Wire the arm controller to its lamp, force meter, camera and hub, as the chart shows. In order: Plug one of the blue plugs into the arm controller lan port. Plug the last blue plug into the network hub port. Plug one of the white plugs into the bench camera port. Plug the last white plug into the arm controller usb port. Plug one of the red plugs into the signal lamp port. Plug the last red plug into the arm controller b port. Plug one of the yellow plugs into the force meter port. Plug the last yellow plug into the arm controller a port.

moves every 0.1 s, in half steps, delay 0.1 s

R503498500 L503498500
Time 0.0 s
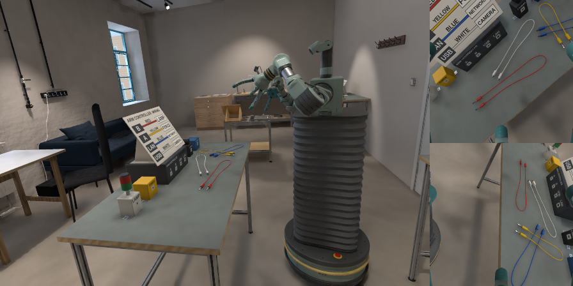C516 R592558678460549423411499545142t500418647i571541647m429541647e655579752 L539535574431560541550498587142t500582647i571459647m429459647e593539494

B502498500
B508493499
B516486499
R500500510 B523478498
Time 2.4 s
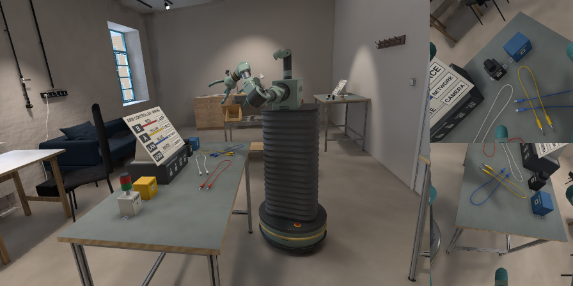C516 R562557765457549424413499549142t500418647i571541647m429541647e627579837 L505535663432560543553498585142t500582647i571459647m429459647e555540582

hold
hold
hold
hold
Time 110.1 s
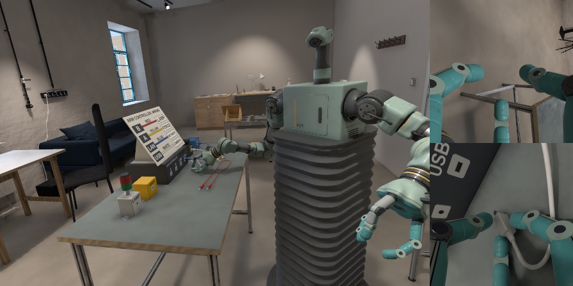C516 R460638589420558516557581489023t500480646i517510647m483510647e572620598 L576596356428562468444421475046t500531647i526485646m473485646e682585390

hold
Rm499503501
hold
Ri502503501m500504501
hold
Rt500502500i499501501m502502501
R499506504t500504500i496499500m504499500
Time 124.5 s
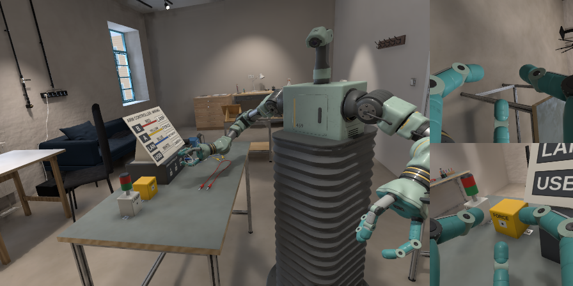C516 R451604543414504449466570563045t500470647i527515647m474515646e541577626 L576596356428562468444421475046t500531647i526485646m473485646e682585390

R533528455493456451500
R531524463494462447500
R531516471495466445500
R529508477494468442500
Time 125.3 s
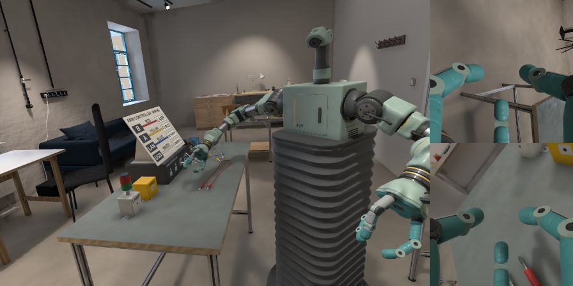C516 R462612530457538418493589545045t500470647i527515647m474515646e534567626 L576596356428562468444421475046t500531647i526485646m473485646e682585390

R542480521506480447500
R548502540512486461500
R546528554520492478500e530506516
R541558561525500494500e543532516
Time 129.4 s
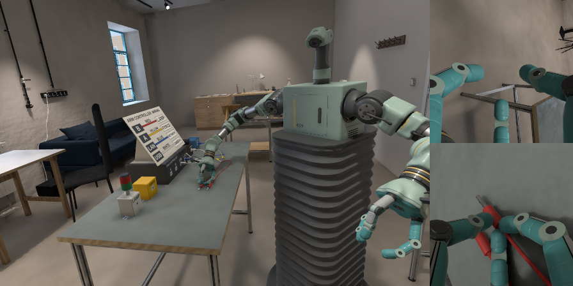C516 R474639537478563426518578560008t500481646i509501642m492501642e533571624 L576596356428562468444421475046t500531647i526485646m473485646e682585390

R501460496496502499500
R500450487488508499500
R497444478478514496500
R494444465468522492500
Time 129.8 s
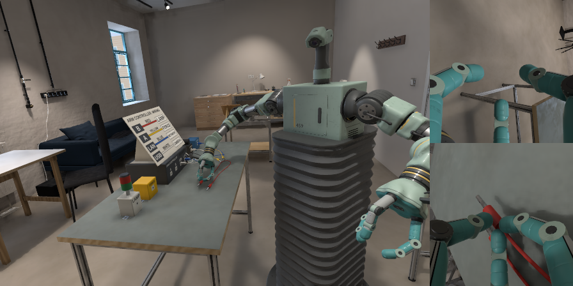C516 R473632535476561424520579557008t500481646i509501642m492501642e533568625 L576596356428562468444421475046t500531647i526485646m473485646e682585390

R489446456459528488500
R485450448451532487500
R480452444447534486500
R478454444446536485500
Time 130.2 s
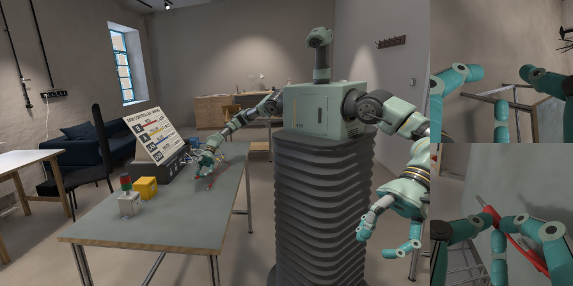C516 R471623528467544416533588533008t500481646i509501642m492501642e537575625 L576596356428562468444421475046t500531647i526485646m473485646e682585390

R475454445444538484500
R472456445447538484500
R470458448450538486500
R465462450454538487500
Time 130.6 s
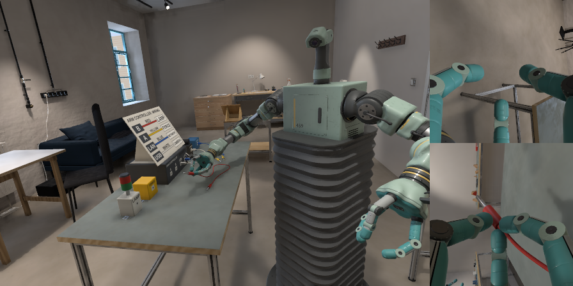C516 R465616518451521415544590497008t500480646i509501642m492501642e541588620 L576596356428562468444421475046t500531647i526485646m473485646e682585390

R464468452459540488500
R463474450463540489500
R461482452470540489500
R460490451480542490500
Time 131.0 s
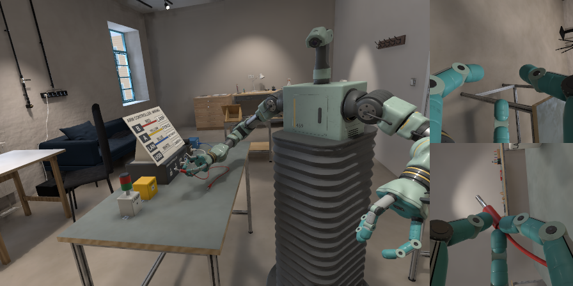C516 R458610510434505425546582466008t500480646i509501642m492501642e535592614 L576596356428562468444421475046t500531647i526485646m473485646e682585390

R460496448490542490500
R459504442503544490500
R461512439513542490500
R464518436524540489500
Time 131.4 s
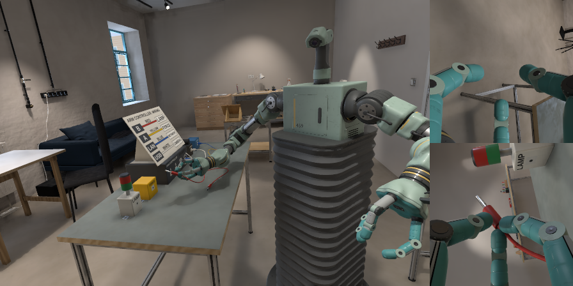C516 R451610501418505443539577450008t500480646i509501642m492501642e527600602 L576596356428562468444421475046t500531647i526485646m473485646e682585390

R465522434535538487500
R468522434544534483500
R469522435552530480500
R470522441555528475500
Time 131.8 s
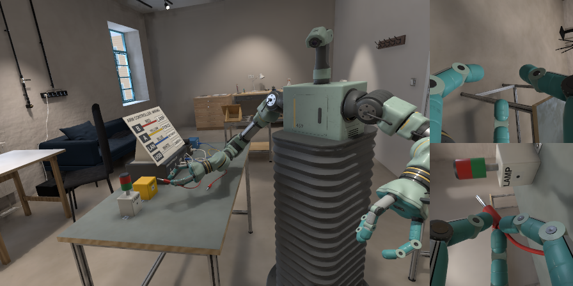C516 R444615491409521465536584458008t500480646i509501642m492501642e520608581 L576596356428562468444421475046t500531647i526485646m473485646e682585390

R470520444555526472500
R468516450552526467500
R466512456548528464500
R464508464542528462500
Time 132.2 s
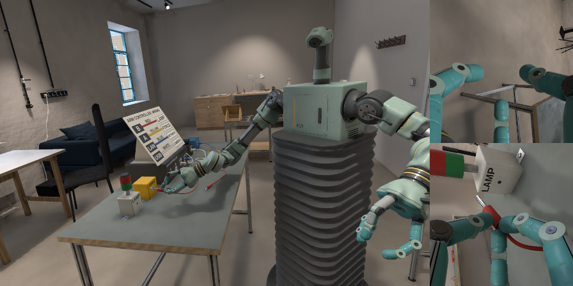C516 R438619482411544489545587478008t500480646i509501642m492501642e514611557 L576596356428562468444421475046t500531647i526485646m473485646e682585390

R463510473536528464500
R461516485525524471500
R458524495517520478500
R461532505
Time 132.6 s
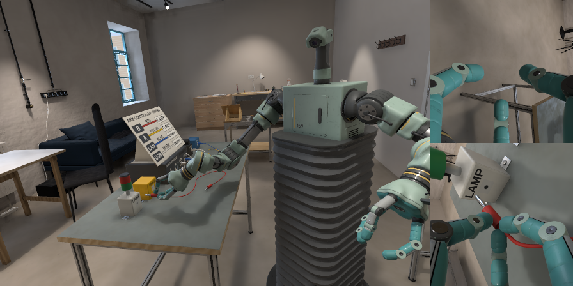C516 R432622478421560512559580487008t500480646i509501642m492501642e510606533 L576596356428562469444421475046t500531647i526485646m473485646e682585390

R464536507505506494500
R473532509
R481522508
R489512507
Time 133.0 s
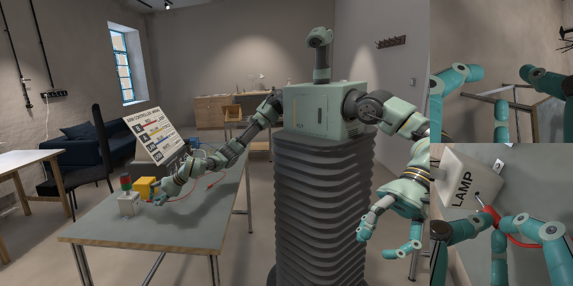C516 R426628479424563517562578487008t500480646i509501642m492501642e508602528 L576596356428562468444421475046t500531647i526485646m473485646e682585390

hold
hold
hold
R498500499498502499500
R497502498497502498500
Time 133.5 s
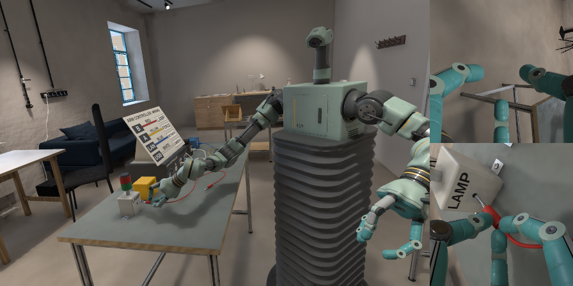C516 R425629479424563517562578487008t500480646i509501642m492501642e507602529 L576596356428562468444421475046t500531647i526485646m473485646e682585390

R491502495495504496500
R488502499
R484498500
R482498504
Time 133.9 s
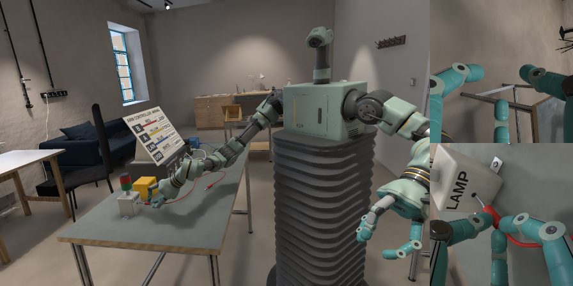C516 R424630478425564517563577485008t500480646i509501642m492501642e507600527 L576596356428562468444421475046t500531647i526485646m473485646e682585390

R479498507
R478498508
R477496510
R474496510
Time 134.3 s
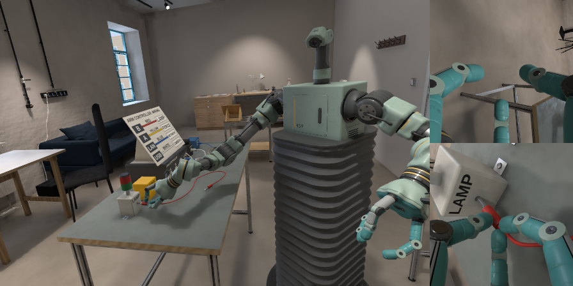C516 R420630479426565517563576485008t500480646i509501642m492501642e505598526 L576596356428562468444421475046t500531647i526485646m473485646e682585390

R473496512
R470496515
R468496515500500500500
R466498517
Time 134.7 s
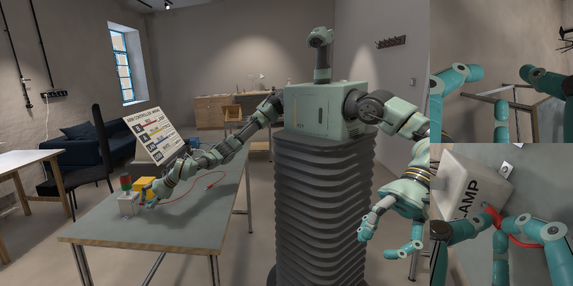C516 R417630479426565517563576485010t500480646i509504643m492504642e503596526 L577596356428562468444421475046t500531647i526485646m473485646e682585390

R464500517
R466500517
R469500517
hold
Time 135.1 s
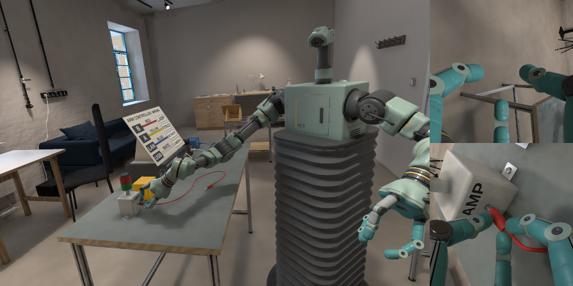C516 R416630479426566516564575485013t500480646i510508643m493508642e502594525 L577596356428562468444421475046t500531647i526485646m473485646e682585390

hold
hold
hold
hold
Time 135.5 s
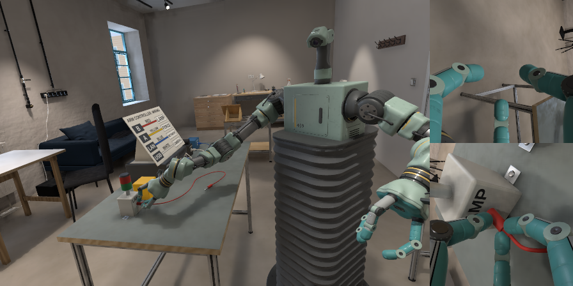C516 R413630480426566517564576485012t500480646i510506642m492506642e502593525 L576596356428562468444421475046t500531647i526485646m473485646e682585390

R501500506
R512500501
R514500501
Ri489497495m511497494
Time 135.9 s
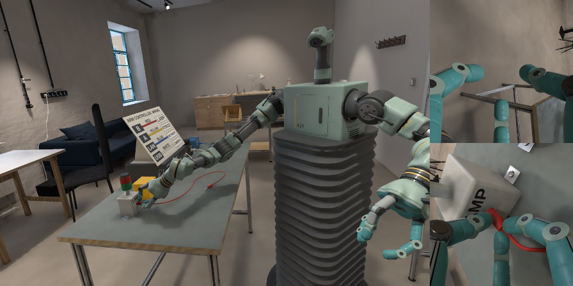C516 R414630480426565517563576485011t500480646i509505643m491504643e502593525 L576596356428562469444421475046t500531647i526485646m473485646e682585390

hold
R507496501
hold
hold
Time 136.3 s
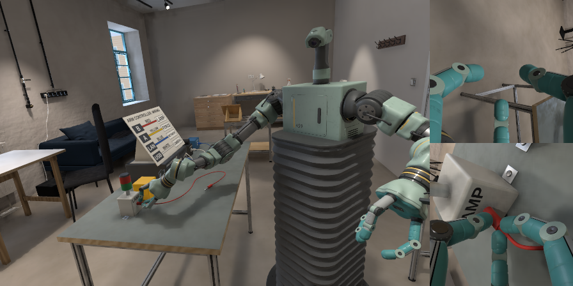C516 R415630480426565517563576485010t500480646i509502643m491502643e503594525 L576596356428562469444421475046t500531647i526485646m473485646e682585390

R502498501t500498500i512510505m488510505
R496498502i514512505m486512505
Ri515514505m485513505
Ri506505502m494504502
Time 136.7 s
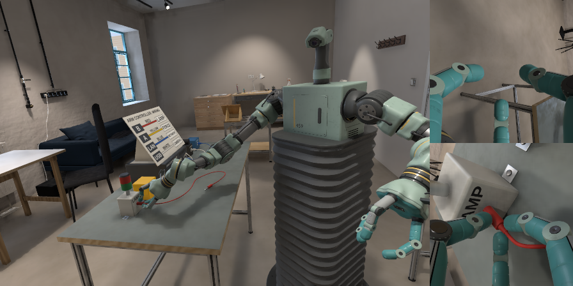C516 R415630480426565517563576485021t500479646i515508646m485508645e503594525 L576596356428562468444421475046t500531647i526485646m473485646e682585390

Ri500499500m501499500
Ri497497499
Ri497497499
hold
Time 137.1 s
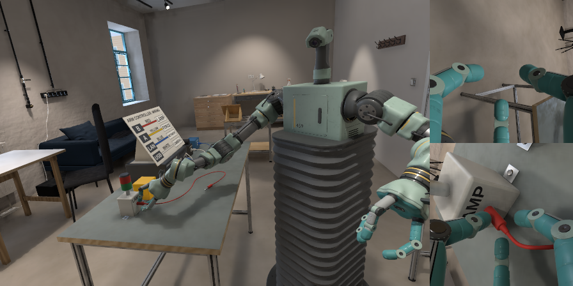C516 R414630480426565517563576485030t500479646i521512647m480512647e502594525 L576596356428562468444421475046t500531647i526485646m473485646e682585390

hold
hold
R501496506
hold
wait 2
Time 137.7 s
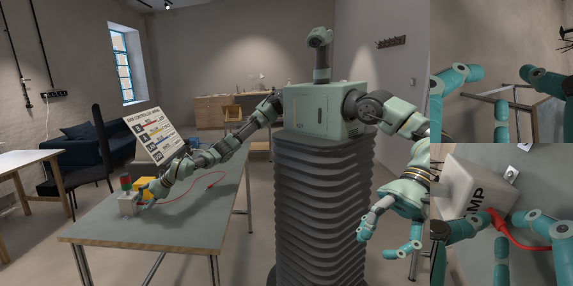C516 R414630480426565517563576485028t500478646i519511647m481512647e502594525 L576596356428562468444421475046t500531647i526485646m473485646e682585390

hold
Re494490498
Re486482502
hold
R502494504t500491500i507504500m493504500e488482503
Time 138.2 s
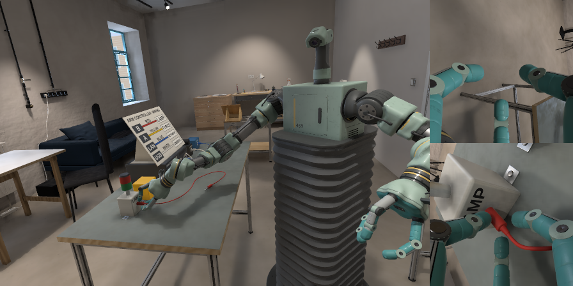C516 R414630480426565517563576485028t500478646i519511647m481512647e502593526 L576596356428562468444421475046t500531647i526485646m473485646e682585390

R503490502i508504500e494490498
R506476502i507504500e496494499
R513464500
R521448496497500500500
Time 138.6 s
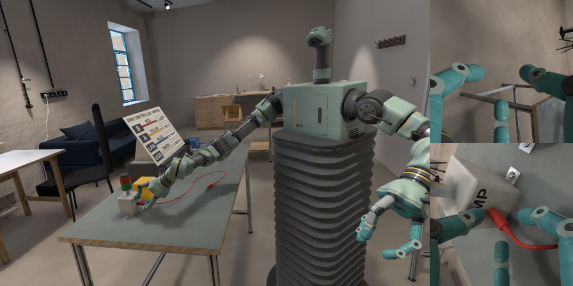C516 R414628480426565517563576485044t500470646i526515647m475515647e500591527 L576596356428562468444421475046t500531647i526485646m473485646e682585390

R530432491493498502500
R539426480485496506500
R543428465476494511500
R543438452463490514500
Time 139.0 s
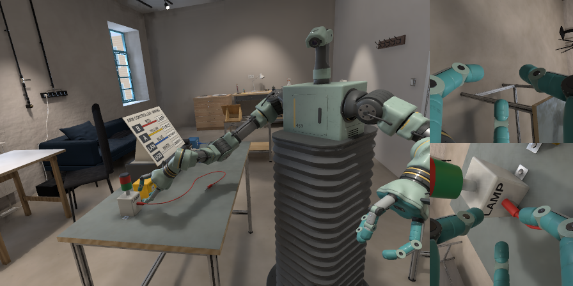C516 R419618477424564513562577482045t500470646i526515647m474515647e501593529 L576596356428562468444421475046t500531647i526485646m473485646e682585390

R538448441452486519500
R538456436443484521500
R541460435440480522500
R545458439437478522500
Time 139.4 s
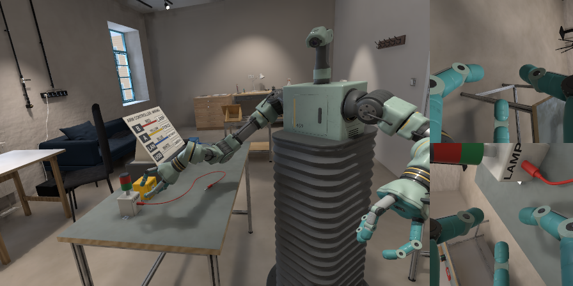C516 R425609466417556490555576465045t500470646i526515647m474515647e503597532 L576596356428562469444421475046t500531647i526485646m473485646e682585390

R551454448438476520500
R556448460440474522500
R557442479440472524500
R556436503445472528500
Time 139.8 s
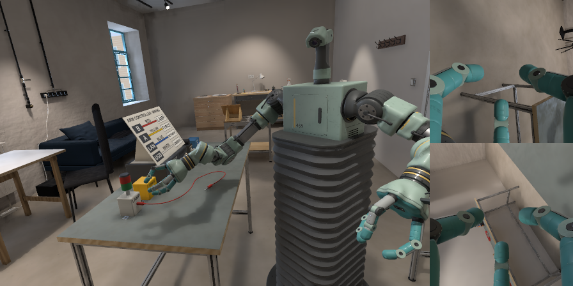C516 R434601457415537463552567447045t500470646i526515647m474516647e506602540 L576596356428562469444421475046t500531647i526485646m473485646e682585390

R551430532452472536500
R541424565464476543500
R526422594475482551500
R512426614490490558500
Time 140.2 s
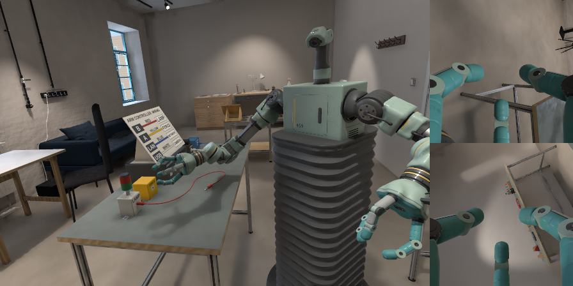C516 R441589461417507444547563438045t500470646i526515647m474516647e510606556 L576596356428562469444421475046t500531647i526485646m473485646e682585390

R500434627505498562500
R493440629517504562500
R488446628526510561500
R486452621533514559500
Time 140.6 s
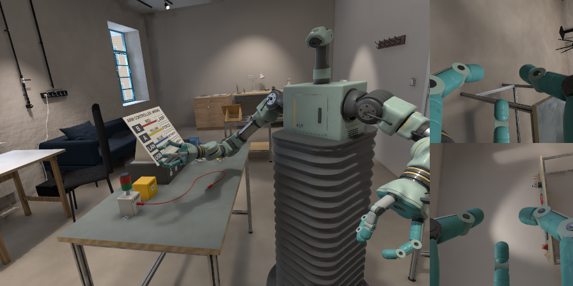C516 R442577482421481442524577441045t500470646i527515647m474516647e514605577 L576596356428562469444421475046t500531647i526485646m473485646e682585390

R487458614537516557500
R487462607539516554500
R491466599543516552500
R493470593546516549500
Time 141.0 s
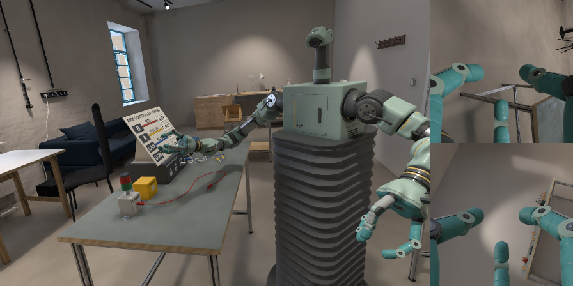C516 R440571500424468443493591459045t500470646i527515647m474516647e518598593 L576596356428562468444421475046t500531647i526485646m473485646e682585390

R496474586549516548500
R498478580551514545500
R502484575554512542500
R504492572554510538500e508396570
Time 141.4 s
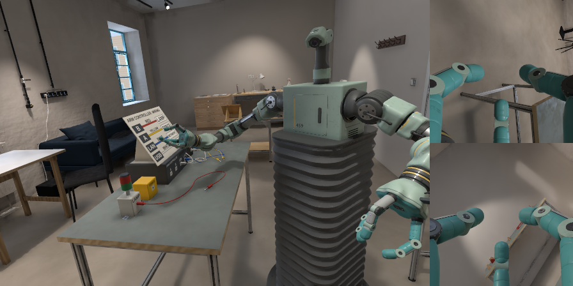C516 R439567514428466440466593488045t500470646i527515647m474516647e521588607 L576596356428562468444421475046t500531647i526485646m473485646e682585390

R508504567558506533500
R513518561559502526500e496344558
R521534554559498516500e477302536
R531552545557494502500e460280499
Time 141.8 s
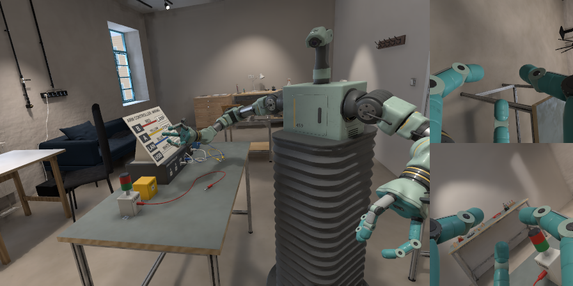C516 R441569525431475432450584519045t500470646i527515647m474516647e523568618 L576596356428562468444421475046t500531647i526485646m473485646e682585390

R542568541554492489500e458294472
R553584536548490474500e470338464
R564596535540490462500e480384464
R575602531531492451500
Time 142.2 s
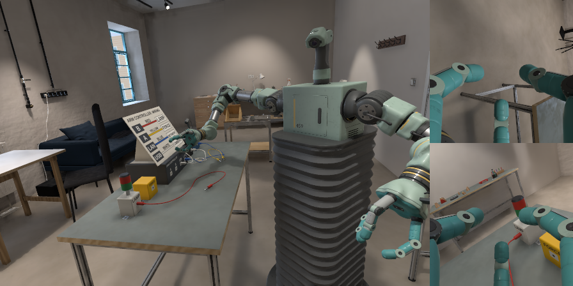C516 R448582531435502424454578542045t500470646i527515647m474516647e517534617 L576596356428562468444421475046t500531647i526485646m473485646e682585390

R585606528523494442500
R593602524518496435500
R600598522515500433500
R604592520512502433500
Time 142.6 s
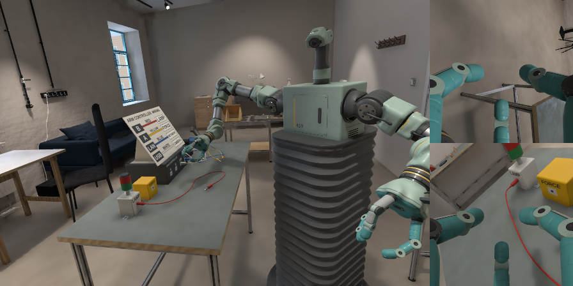C516 R462600536443532424479584551045t500470646i526515647m474516647e515522613 L576596356428562468444421475046t500531647i526485646m473485646e682585390

R606586520509506433500e486488482
R600580518508508438500
R589580516508508445500
R570576512505506458500
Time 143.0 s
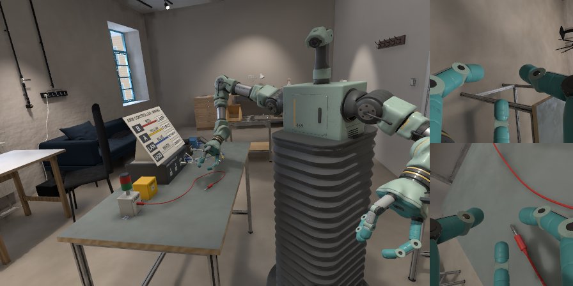C516 R479616539457555428513582555045t500470646i526515647m474516647e513520610 L576596356428562468444421475046t500531647i526485646m473485646e682585390

R548572510502504471500
R528560507501502483500
R515544504
R506528502
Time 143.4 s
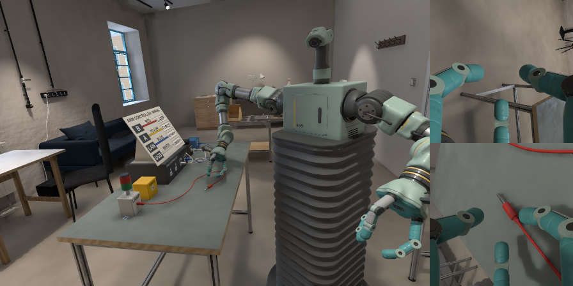C516 R487628540465562430528578555045t500470646i526515647m474516647e513528612 L576596356428562468444421475046t500531647i526485646m473485646e682585390

hold
hold
hold
hold
hold
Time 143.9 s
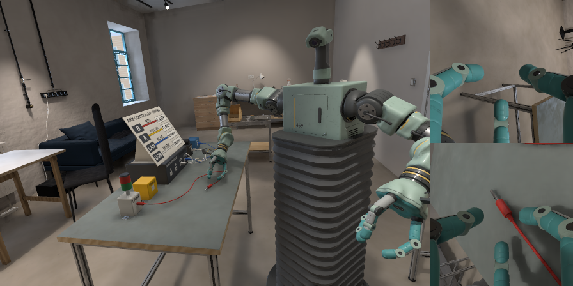C516 R487631540465562430528578556045t500470646i526515647m474516647e514532614 L576596356428562468444421475046t500531647i526485646m473485646e682585390

hold
R501498498
hold
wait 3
R501504496500504500500t500508500i492496500m505497500
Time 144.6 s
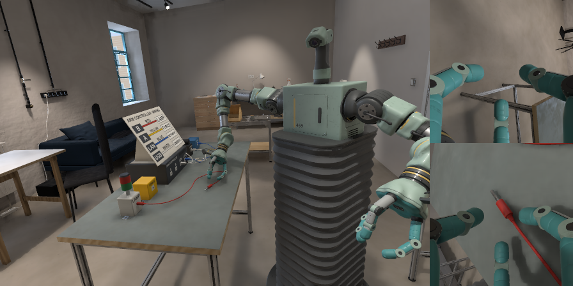C516 R487631539465562430528578556045t500470646i526515647m474516647e514532614 L576596356428562468444421475046t500531647i526485646m473485646e682585390

R499512489500508500500t500511500i490495500
R496522479502512501500t500507500i495497500m505497500e506550512
R493530477503514500500t500505500i495497500m505497500e515572520
R491534485504516501500t500501500i499499500m503498500e543588536
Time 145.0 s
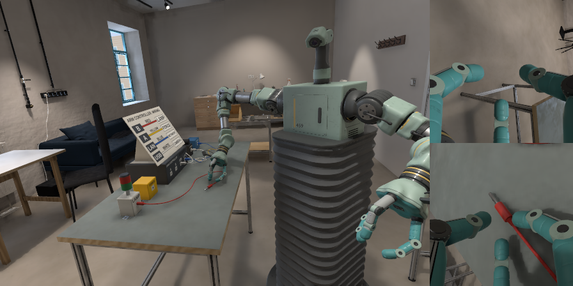C516 R486633537462562432530578555030t500479647i519511647m479513647e514536615 L576596356428562468444421475046t500531647i526485646m473485646e682585390

R495530486t500506498i492495497m507495497e560598547
R500520490500506500500t500501500i499499500m503498500e553580536
R503512492t500505498i493496497m507496497e532552517
Rt500498501i502501501m499501501e513526505
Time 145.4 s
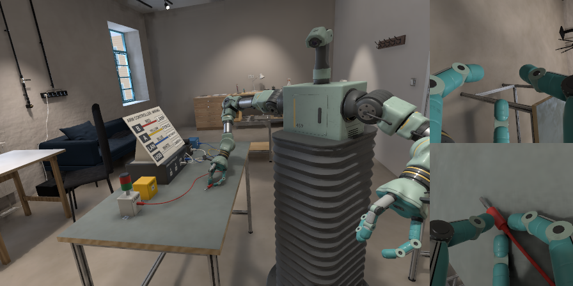C516 R485638535458563435534577553019t500482646i515508646m485508645e522551621 L576596356428562468444421475046t500531647i526485646m473485646e682585390

Rm497503502
Ri505505502m496504503
Rm495505503
Ri505506503m495506503
Ri506506503m494507503
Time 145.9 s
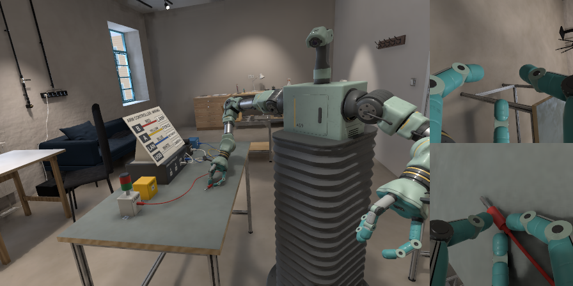C516 R485639534458563435534578553018t500481646i514507645m486507645e524554622 L576596356428562468444421475046t500531647i526485646m473485646e682585390

Ri484492492m516492492
Ri484492491m517491489
Rm516492490
Ri490497494m511497493
Ri490500496m510500495
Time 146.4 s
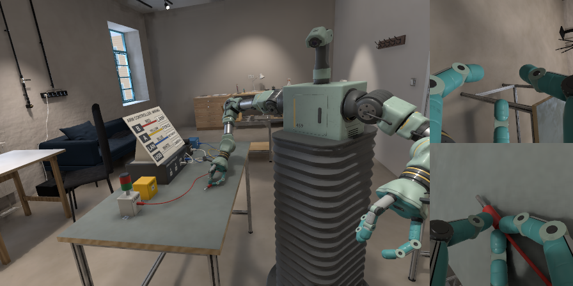C516 R485639534458563435534577553008t500481646i509501642m492500641e524554622 L576596356428562468444421475046t500531647i526485646m473485646e682585390

hold
hold
Ri490499495
hold
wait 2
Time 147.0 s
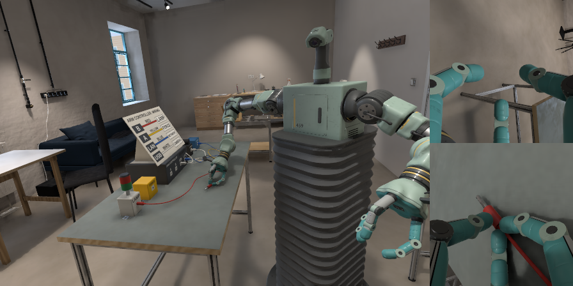C516 R485639534458563435534577553008t500481646i509502642m492501641e524554622 L576596356428562468444421475046t500531647i526485646m473485646e682585390

hold
hold
R502496504
hold
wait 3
